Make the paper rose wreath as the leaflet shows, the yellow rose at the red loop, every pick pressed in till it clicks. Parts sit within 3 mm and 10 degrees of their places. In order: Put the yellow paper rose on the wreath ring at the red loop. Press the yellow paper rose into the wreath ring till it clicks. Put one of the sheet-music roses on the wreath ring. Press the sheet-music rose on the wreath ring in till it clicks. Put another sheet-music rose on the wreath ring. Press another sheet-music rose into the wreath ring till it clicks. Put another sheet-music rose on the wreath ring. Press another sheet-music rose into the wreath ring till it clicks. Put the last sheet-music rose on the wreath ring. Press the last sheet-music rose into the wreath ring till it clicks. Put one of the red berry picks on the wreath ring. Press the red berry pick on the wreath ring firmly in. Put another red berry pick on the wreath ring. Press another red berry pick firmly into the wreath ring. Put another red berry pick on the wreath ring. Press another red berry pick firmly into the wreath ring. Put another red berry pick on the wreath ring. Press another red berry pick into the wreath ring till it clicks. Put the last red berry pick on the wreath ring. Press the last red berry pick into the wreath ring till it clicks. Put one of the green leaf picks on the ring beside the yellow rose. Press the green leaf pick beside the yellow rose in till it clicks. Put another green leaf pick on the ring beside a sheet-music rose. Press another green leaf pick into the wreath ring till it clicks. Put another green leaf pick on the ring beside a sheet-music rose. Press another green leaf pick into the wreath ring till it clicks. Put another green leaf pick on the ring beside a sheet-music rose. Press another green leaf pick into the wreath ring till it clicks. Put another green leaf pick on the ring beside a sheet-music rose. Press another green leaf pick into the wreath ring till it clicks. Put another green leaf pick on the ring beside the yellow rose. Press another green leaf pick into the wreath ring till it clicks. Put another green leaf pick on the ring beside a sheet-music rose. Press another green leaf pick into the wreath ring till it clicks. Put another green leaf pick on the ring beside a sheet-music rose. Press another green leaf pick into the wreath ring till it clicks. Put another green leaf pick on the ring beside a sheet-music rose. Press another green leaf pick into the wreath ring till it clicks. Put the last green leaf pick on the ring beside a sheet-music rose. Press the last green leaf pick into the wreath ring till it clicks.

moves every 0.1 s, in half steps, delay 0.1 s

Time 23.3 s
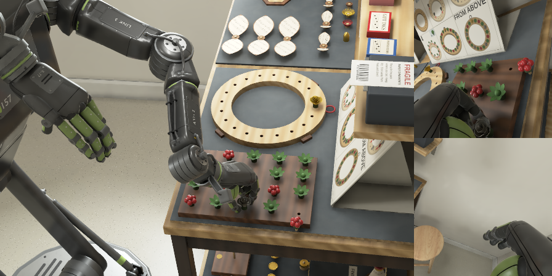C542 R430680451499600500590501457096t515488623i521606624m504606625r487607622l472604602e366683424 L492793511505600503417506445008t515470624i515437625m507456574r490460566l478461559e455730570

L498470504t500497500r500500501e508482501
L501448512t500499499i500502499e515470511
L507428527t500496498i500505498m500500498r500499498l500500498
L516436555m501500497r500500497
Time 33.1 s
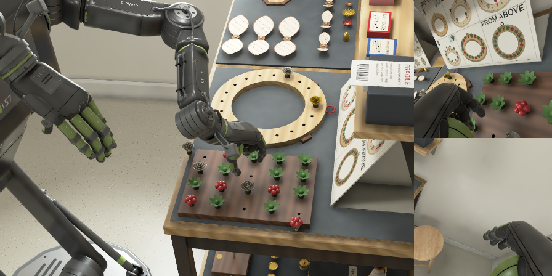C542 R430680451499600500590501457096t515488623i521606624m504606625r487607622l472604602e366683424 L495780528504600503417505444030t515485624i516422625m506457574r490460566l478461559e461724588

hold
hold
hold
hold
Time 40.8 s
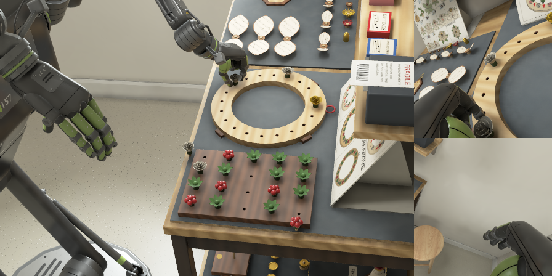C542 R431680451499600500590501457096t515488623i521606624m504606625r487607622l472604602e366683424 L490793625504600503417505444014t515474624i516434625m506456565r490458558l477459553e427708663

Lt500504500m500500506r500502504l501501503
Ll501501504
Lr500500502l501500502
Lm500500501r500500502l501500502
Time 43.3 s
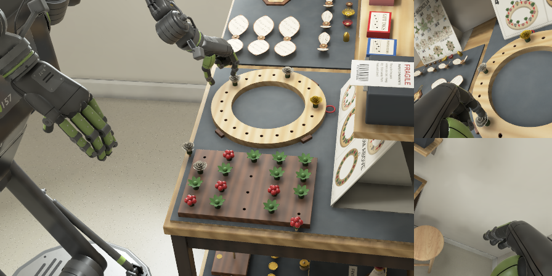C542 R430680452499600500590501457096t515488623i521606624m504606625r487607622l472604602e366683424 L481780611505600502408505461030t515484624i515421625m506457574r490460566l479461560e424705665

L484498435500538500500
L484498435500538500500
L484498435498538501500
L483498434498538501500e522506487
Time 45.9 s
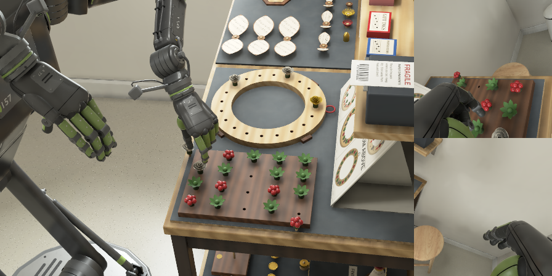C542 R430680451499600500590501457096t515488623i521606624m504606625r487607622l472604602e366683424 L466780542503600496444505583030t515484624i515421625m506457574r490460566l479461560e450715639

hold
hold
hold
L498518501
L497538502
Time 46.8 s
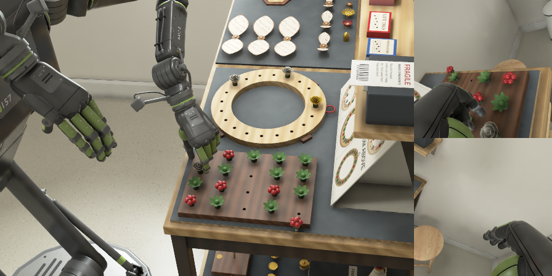C542 R430680451499600500590501457096t515488623i521606624m504606625r487607622l472604602e366683424 L466790543503600496444505583030t515484624i515421625m506457574r490460566l479461560e450720638

L497512500e503500498
hold
L498498501
hold
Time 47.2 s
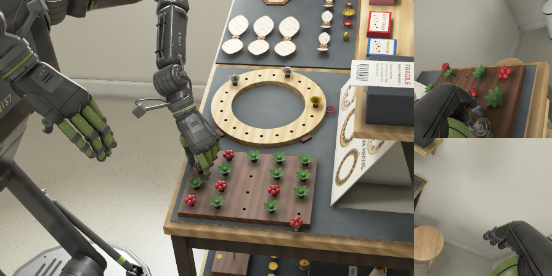C542 R430680451499600500590501457096t515488623i521606624m504606625r487607622l472604602e366683424 L466794543503600496444505583030t515484624i515421625m506457574r490460566l479461560e450721637

Lt500494500i500506500
Lt500488500i500512500
Li500512500
Lt500490500i500512500
Lt500491500i500505500
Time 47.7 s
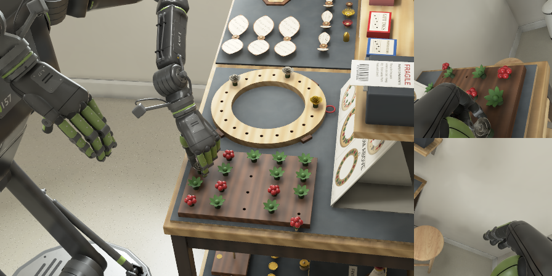C542 R430680451499600500590501457096t515488623i521606624m504606625r487607622l472604602e366683424 L466794543503600496444505583014t515474624i515432626m506457574r490460566l479461560e450721637

Lt500498500i500505500
Lt499497500i500504500
Lt500501500i500503499
Lt500495498i500505498m500500498r500499498l500500498
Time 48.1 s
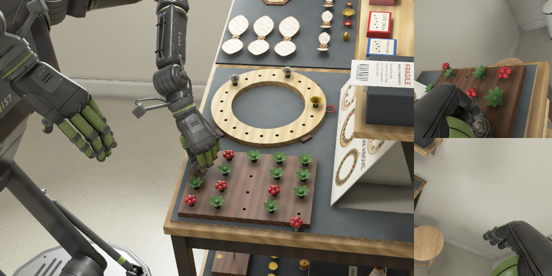C542 R430680451499600500590501457096t515488623i521606624m504606625r487607622l472604602e366683424 L466794543503600496444505583008t515470624i515438626m506457574r490460566l479461560e450721637

Lm500500497r500500497
L498496501t501493498i501504499l501500497
L498482501m500500497r500500497
L501462502t500496500m500500497r500500497l501499497
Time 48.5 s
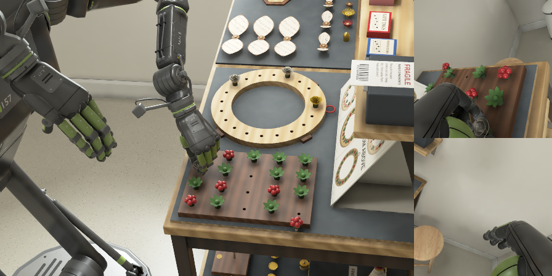C542 R430680451499600500590501457096t515488623i521606624m504606625r487607622l472604602e366683424 L466793543503600496444505583005t515468623i516439625m506456571r490460563l479461557e450721637

L506440505i500504499m500500497
L518428512
L547446528t501496499m500500497r500499499l500499499
L573474542
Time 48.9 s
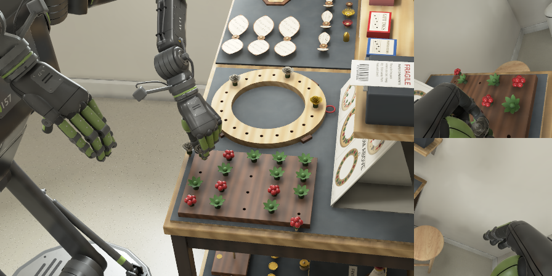C542 R430680451499600500590501457096t515488623i521606624m504606625r487607622l472604602e366683424 L470781545503600496444505583005t515468624i516439625m506456568r490460560l479460555e449715640

L584494551
L587498552r500499499l500500499
L587498552e497480507
L586498550
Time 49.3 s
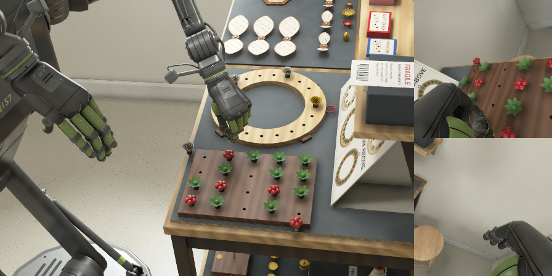C542 R431680451499600500590501457096t515488623i521606624m504606625r487607622l472604602e366683424 L488779556503600496444505583005t516468624i516439625m507456566r490459559l479459554e447710645

L585498548
L583500549
L579510547
L570522541
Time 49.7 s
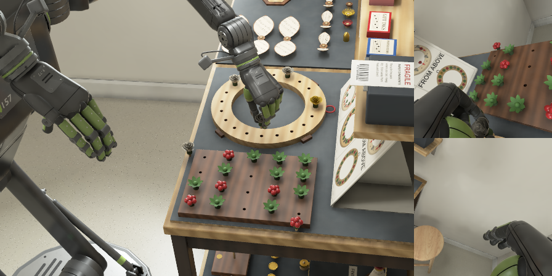C542 R430680451499600500590501457096t515488623i521606624m504606625r487607622l472604602e366683424 L508779566503600496444505583005t516468624i516439625m507456566r490459559l479460553e447708644

L542534525
L512538506
L497524500
hold
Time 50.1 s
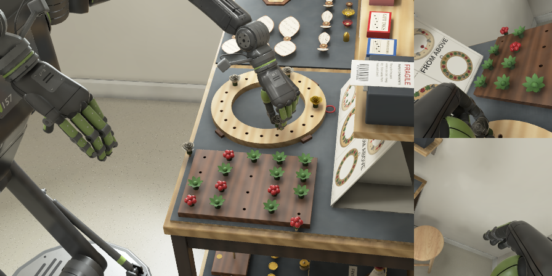C542 R431680451499600500590501457096t515488623i521606624m504606625r487607622l472604602e366683424 L515787571503600496444505583005t516468624i516439625m507456566r490459559l479460553e450712641

L497498500
hold
Lt500495499
L497504500t500494498i501505499r500499499
L496512498m500499499l500499499
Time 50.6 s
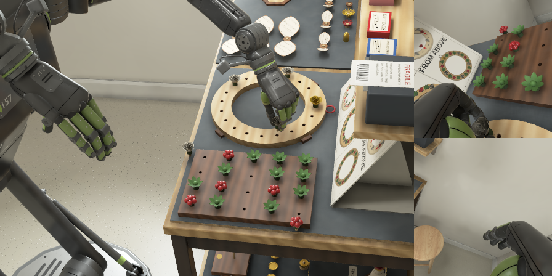C542 R430680451499600500590501457096t515488623i521606624m504606625r487607622l472604602e366683424 L515788571503600496444505583005t516468624i516439625m507456566r490459559l479460553e450713640

L496514498
L497510500t500495499r499500499
L497506500m500500499
L497502500
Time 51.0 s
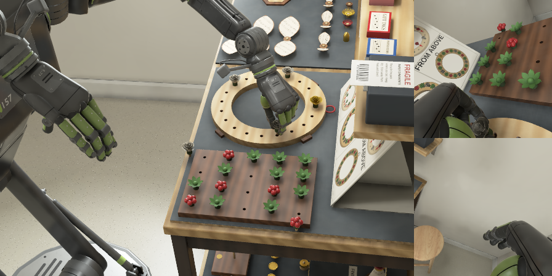C542 R431680451499600500590501457096t515488623i521606624m504606625r487607622l472604602e366683424 L515791571503600496444505583005t515468623i516440625m507455565r490458558l478459553e450714640

L497500500
L497500500
L497502500
hold
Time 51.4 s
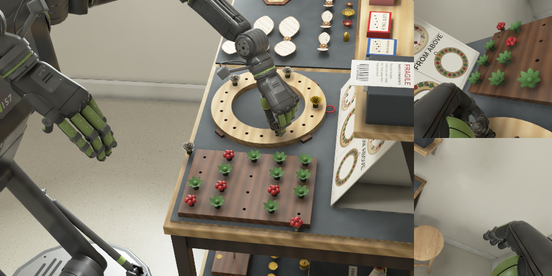C542 R430680451499600500590501457096t515488623i521606624m504606625r487607622l472604602e366683424 L515791571503600496444505583005t515468624i516440625m507455564r490458558l478459552e450715640

L499502498
L497506500
L497504500t501494499
hold
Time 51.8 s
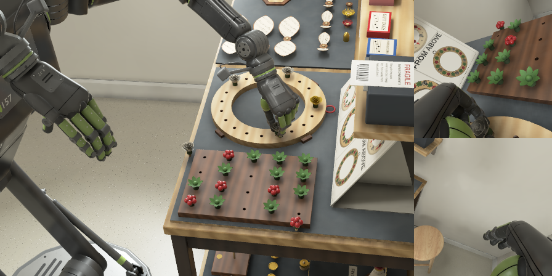C542 R430680451499600500590501457096t515488623i521606624m504606625r487607622l472604602e366683424 L515793571503600496444505583004t515467624i517440625m507455564r490458558l477459553e450715639

hold
hold
Lt501496499i500503499
Lt500499500i500501500l501500500
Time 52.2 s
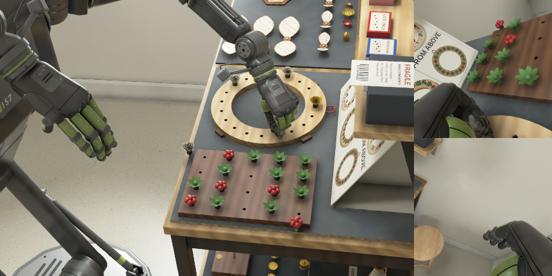C542 R430680451499600500590501457096t515488623i521606624m504606625r487607622l472604602e366683424 L515793571503600496444505583003t516466624i516441625m507455564r490458558l477459553e450715639

Lt500502500i500499500l501500500
Lt500504500i500497500l499500500
Lt500505500i500495500l501500500
Lt500516500i499483500m500501504r500501504l501501503
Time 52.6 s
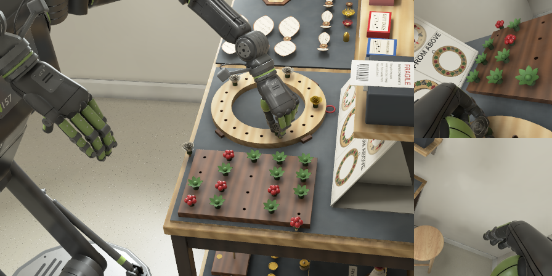C542 R431680451499600500590501457096t515488623i521606624m504606625r487607622l472604602e366683424 L515793571503600496444505583006t516468624i517439625m507455564r490458558l477459553e450715639

Lm500501506r500501503l501501502
Lm500500506r501503504l501503504
Li499496500m500500506r501502504l501501503
Ll501501504
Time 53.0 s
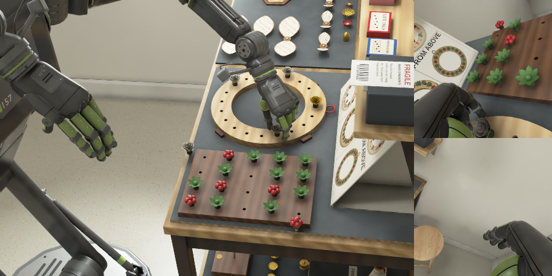C542 R430680451499600500590501457096t515488623i521606624m504606625r487607622l472604602e366683424 L515793571503600496444505583028t515483624i516423625m507456570r490459561l478460555e450715639

L498496501r500500502
L498486501r500499501
L498472501r500499501l500500501
L497462502r500499501e501482504
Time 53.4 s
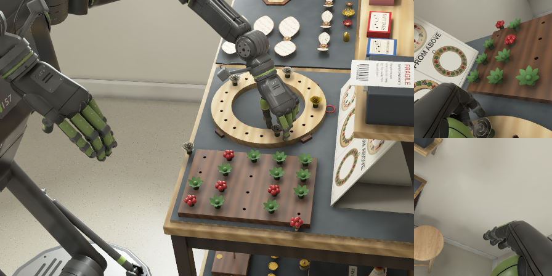C542 R431680451499600500590501457096t515488623i521606624m504606625r487607622l472604602e366683424 L515791571503600496444505583030t515484624i515422625m507456574r490460564l479461559e450714640

L495458506r500500501e497480509
L482472523e484482526
L472490537
L477500533
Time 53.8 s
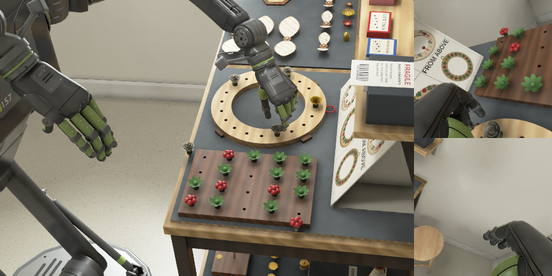C542 R431681451499600500590501457096t515488623i521606624m504606625r487607622l472604602e366683424 L513785574503600496444505583030t515484624i515422625m507456574r491460565l479461560e446711645

L487506516
L495510503
L499510498
L499508498
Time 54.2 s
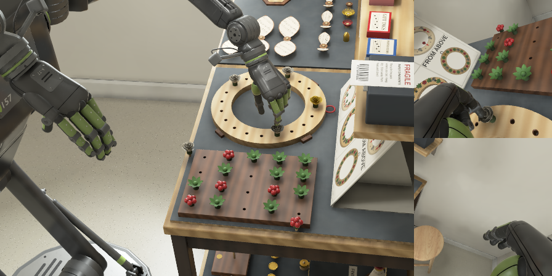C542 R430680452499600500590500457096t515488623i521606624m504606625r487607622l472604602e366683424 L511786578503600496444506583030t515484624i515423625m507456574r491460566l479461560e445711647

Li500497501
L496506501
Li500496501
L496504501501502502500
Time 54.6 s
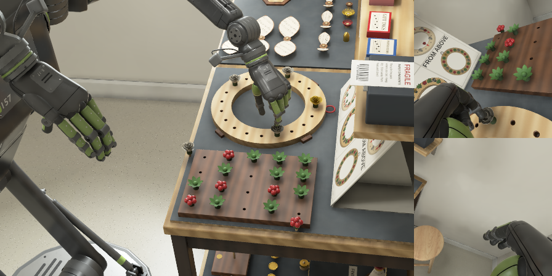C542 R430680451499600500590500457096t515488623i521606624m504606625r487607622l472604602e366683424 L511787577504600495444506583029t515484624i515424625m507456574r491460566l479461560e445711647

L486486498501506502500i500495501
L473468492501510502500
L453464484500520500500i500499500
L429476479500530500500i500502499
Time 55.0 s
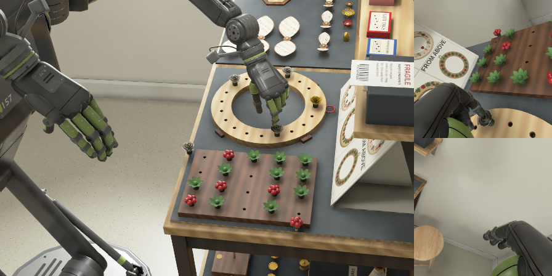C542 R431680451499600500590501457096t515488623i521606624m504606625r487607622l472604602e366683424 L508784577503600495447506585031t515484624i515420626m507456574r491460566l479461560e444710648

L417488475500536500500
L417496475500536500500
L417498475500536500500
L417498475500536500500
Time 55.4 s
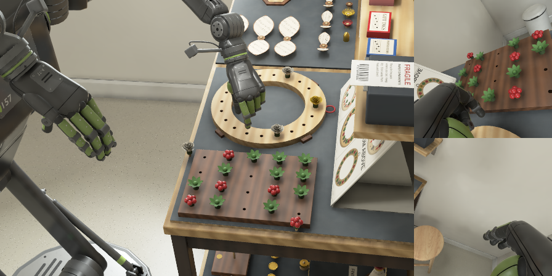C542 R430680451499600500590500457096t515488623i521606624m504606625r487607622l472604602e366683424 L492781572502600495470506595030t515484624i515422625m507456574r491460566l479461560e441709652

L416498473501536502500
L417498475500536503500e502496499
L417498475498536501500
L421496474500534500500
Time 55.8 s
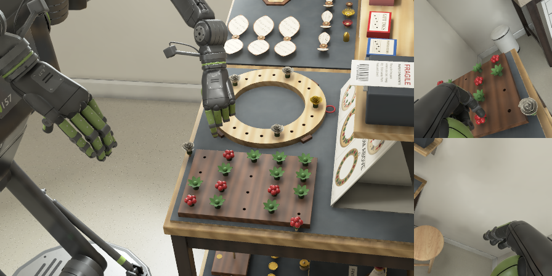C542 R430680451499600500591501457096t515488623i521606624m504606625r487607622l472604602e366683424 L474781566500600495497505600030t515484624i515422625m507456574r491460566l479461560e439709653

L435498480500528500500
L451498485500520500500
L473498492498510501500
hold
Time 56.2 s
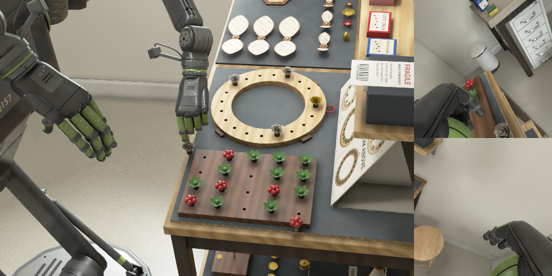C542 R430680451499600500590501457096t515488623i521606624m504606625r487607622l472604602e366683424 L460781561500600495518505598030t515484624i515422625m507456574r491460566l479461560e440710652

hold
L497518500501496502500
L494540499501492502500
L496550501500494500500
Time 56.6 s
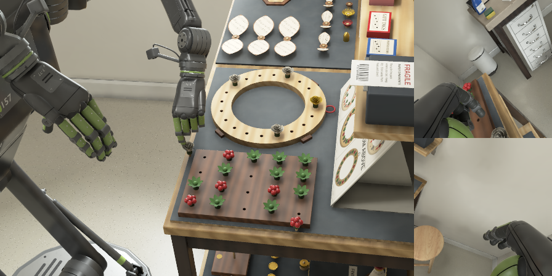C542 R430680451499600500590501457096t515488623i521606624m504606625r487607622l472604602e366683424 L459783561499600494518506598030t515484624i515422625m507456574r491460566l479461560e440710652

L498548501
L497540500
L497526500
L498512501
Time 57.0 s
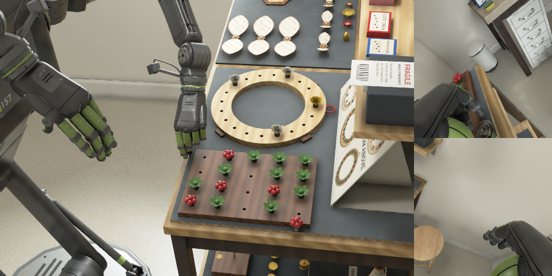C542 R430680451499600500590501457096t515488623i521606624m504606625r487607622l472604602e366683424 L459793561499600494515506599030t515484624i515422625m507456574r491460566l479461560e442714650

hold
hold
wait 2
Lt500494500i500506500
Lt500488500i500512500
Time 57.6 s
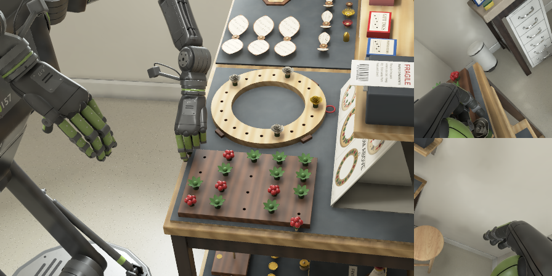C542 R430680451499600500590501457096t515488623i521606624m504606625r487607622l472604602e366683424 L459795561499600494515506599030t515484624i515422625m507456574r491460566l479461560e442715650

hold
Lt499490500i500511500
Lt499491500i500504500
Lt499496500i500505500
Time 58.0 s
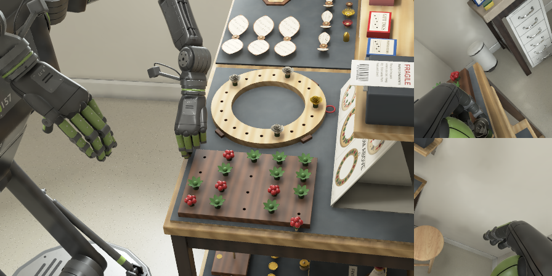C542 R430680451499600500590501457096t515488623i521606624m504606625r487607622l472604602e366683424 L459795561499600494515506599013t515473624i515434625m507456574r491460566l479461560e442715650

Lt500498500i500504500m499500501
Lt500502500i500501500
Lt501497499i501504499m500500499r499499499l500500499
Lt501495499i501504499m500500497r500500497l501500497
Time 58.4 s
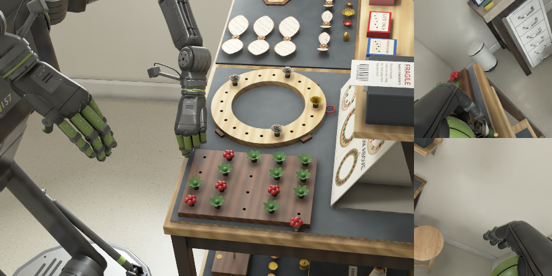C542 R430680451499600500590501457096t515488623i521606624m504606625r487607622l472604602e366683424 L459795561499600494515506599007t515470624i515438626m506457574r491460566l479461560e442715650

L497496500t501494499i501505499
L497482500m500500497r500500497
L500464500502498499500m500500497r500500497l500500498
L500448500502490499500m500500497
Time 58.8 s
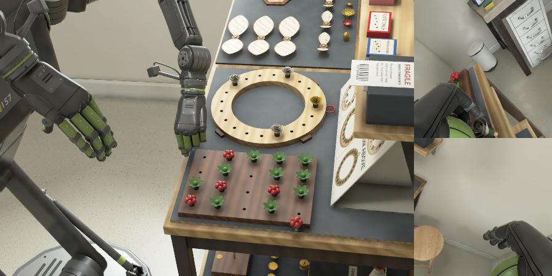C542 R431680451499600500590501457096t515488623i521606624m504606625r487607622l472604602e366683424 L459794561499600494515506599005t515468624i516439625m506456571r490460563l479461557e442714650

L500442503500484500500m500500497r500499498l500499498
L503450508500476500500
L509462513500468500500
L516474520500464500500m500500498r499499499l500499499
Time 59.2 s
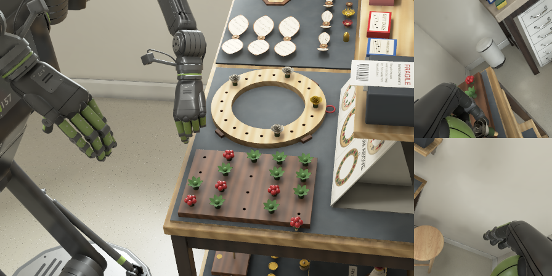C542 R430680451499600500590501457096t515488623i521606624m504606625r487607622l472604602e366683424 L459783562500600495504505600005t515468624i516439625m506456568r490459560l479460555e438710654

L522484524500464500500
L524492527500466500500
L523498530500466500500
L523498530500464500500
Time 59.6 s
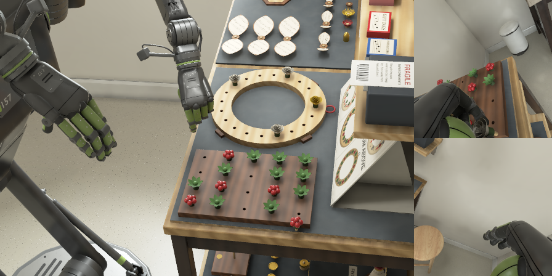C542 R430680451499600500590501457096t515488623i521606624m504606625r487607622l472604602e366683424 L464779567501600495477505597005t515468624i516439625m506456566r490459559l478459554e433707659

L525498529500464500500
L524498527502464499500
L524498527502464499500
L524498527500466500500
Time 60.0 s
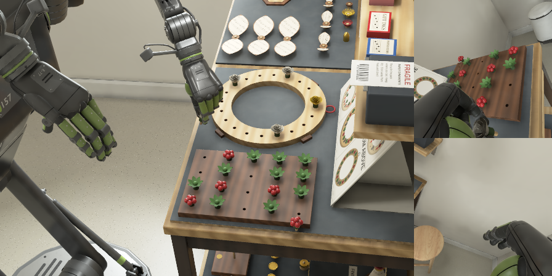C542 R430680451499600500590501457096t515488623i521606624m504606625r487607622l472604602e366683424 L470779573502600495452505587005t515468624i516439625m506456566r490459559l478459554e429706662

L523498530500466500500
L524498532500464497500
L525498529500464497500
L525498529500464500500
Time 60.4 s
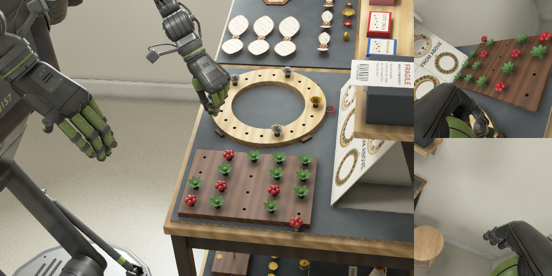C542 R430680451499600500590501457096t515488623i521606624m504606625r487607622l472604602e366683424 L476779581504600496428506569005t515468624i516439625m506456566r490459559l478459554e426705664

L524500527500464500500
L523510526500466500500
L519520523500470500500
L511532516500482500500
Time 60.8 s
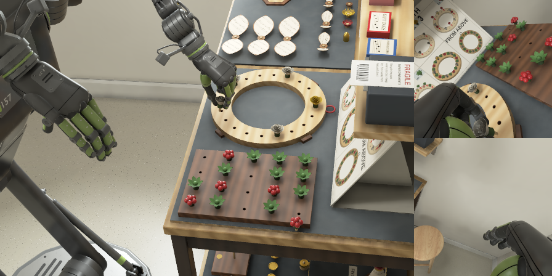C542 R430680451499600500590501457096t515488623i521606624m504606625r487607622l472604602e366683424 L481780586505600497414506551005t515468624i516439625m506456566r490459559l478459554e426705664

L502538506
L498526501
hold
L497498500
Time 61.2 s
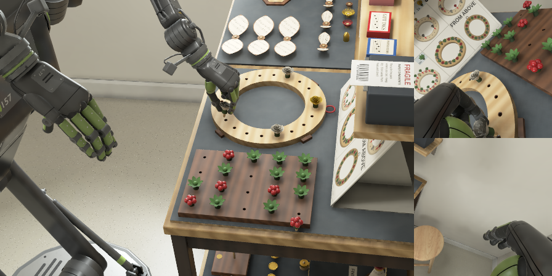C542 R431680451499600500590501457096t515488623i521606624m504606625r487607622l472604602e366683424 L483787588505600497410505544005t515468624i516439625m506456566r490459559l478459554e428707662

hold
hold
hold
L497498500510500493500t501494499i500505499r500499499
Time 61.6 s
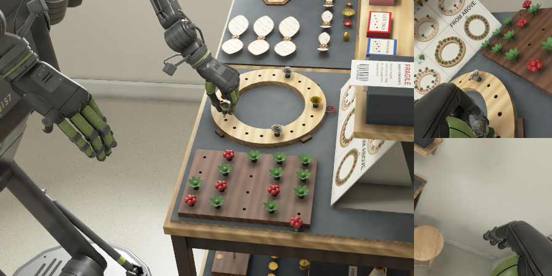C542 R430680451499600500590501457096t515488623i521606624m504606625r487607622l472604602e366683424 L483787588505600497410505544005t515468624i516439625m506456566r490459559l478459554e428707662

L497500500518500487500i500506498l500500499
L495500496520500486500m500499499
L496502498518500487500t501494498r500499499
L496506498511500492500t501493498
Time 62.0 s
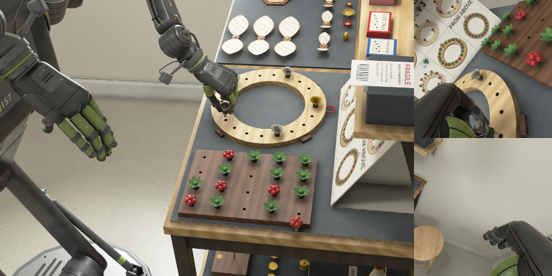C542 R431680451499600500590501457096t515488623i521606624m504606625r487607622l472604602e366683424 L483788589513599509411507545005t515468624i516440625m506456565r490458558l478459553e430709661

L496508501t500493498m500500499l501500499
L497510500
L497508500
L497506500
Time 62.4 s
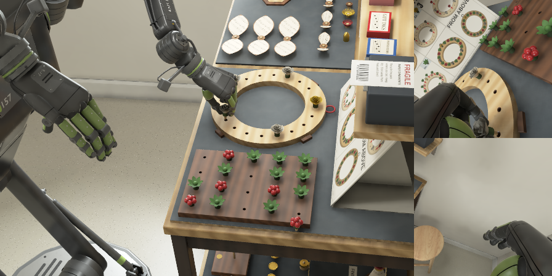C542 R430680451499600500590501457096t515488623i521606624m504606625r487607622l472604602e366683424 L483790589515598512411508545005t515468624i516440625m506455564r490457558l479459552e431711659

hold
L497502500
hold
L498500501
